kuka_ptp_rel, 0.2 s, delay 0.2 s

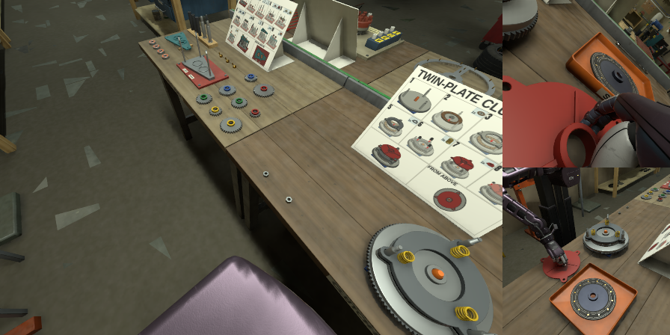R joints 89 95 -128 109 38 -25 56, 367 -436 875, -1 1 -100, 99 -14 -1, 47, tips 13 8 105, 21 68 105, 5 67 105, -8 34 48, -18 34 44. Torso joints 721. Base. Head 50 55. Camera 97 51 1432, 37 44 -82, 77 -64 0

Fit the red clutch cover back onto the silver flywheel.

PTP_REL {A1 -0.05, A2 -0.18, A3 -0.09, A4 -0.25, A5 -0.04, A6 0.18, A7 0.12}
GRIP(32.5)
SET_ring({ring_x -0.4, ring_y 0.9, ring_z -1.1})
SET_little({little_x -0.2, little_y 1.0, little_z -1.0})
